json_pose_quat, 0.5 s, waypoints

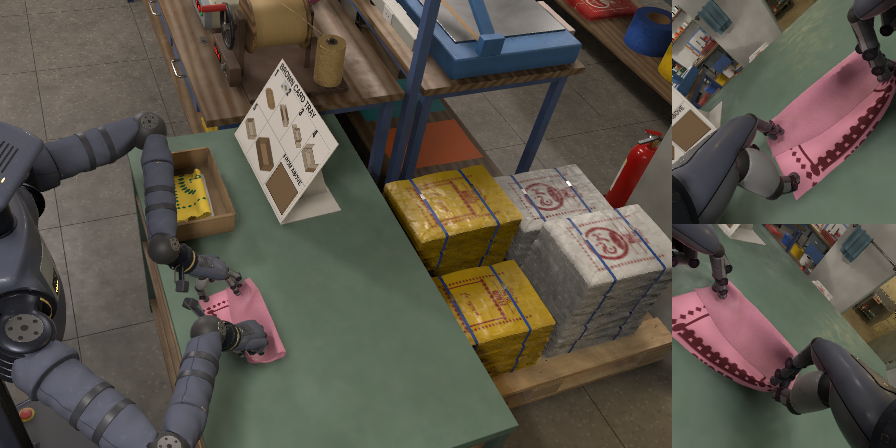R 504 -156 880, 3 3 -100, 93 36 4, 0, tips 15 36 125, 25 49 125, 8 52 125, -10 43 56, -22 42 51. L 474 27 874, 4 -2 -100, -100 -1 -4, 64, tips 16 -23 125, 21 -102 125, 4 -102 126, -10 -40 66, -21 -39 60. Base. Camera 245 -1033 2270, 31 62 -72, 93 -34 11
{"right": {"position": [0.504, -0.156, 0.880], "rotation": [0.004, 0.567, 0.823, 0.021], "gripper": 0.000, "thumb": [0.015, 0.036, 0.125], "index": [0.025, 0.049, 0.125], "middle": [0.008, 0.052, 0.125], "ring": [-0.010, 0.043, 0.056], "little": [-0.022, 0.042, 0.051]}, "left": {"position": [0.474, 0.027, 0.874], "rotation": [0.010, -0.709, 0.704, -0.021], "gripper": 0.064, "thumb": [0.016, -0.023, 0.125], "index": [0.021, -0.102, 0.125], "middle": [0.004, -0.102, 0.126], "ring": [-0.010, -0.040, 0.066], "little": [-0.021, -0.039, 0.060]}, "base": [0.000, 0.000, 0.000]}

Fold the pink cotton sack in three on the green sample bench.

{"right": {"position": [0.504, -0.156, 0.879], "rotation": [0.009, 0.565, 0.824, 0.025], "thumb": [0.018, 0.062, 0.114], "index": [0.020, 0.038, 0.120], "middle": [0.005, 0.042, 0.119], "ring": [-0.011, 0.043, 0.056]}, "left": {"position": [0.475, 0.027, 0.871], "gripper": 0.063, "index": [0.021, -0.101, 0.125], "ring": [-0.010, -0.041, 0.065]}}
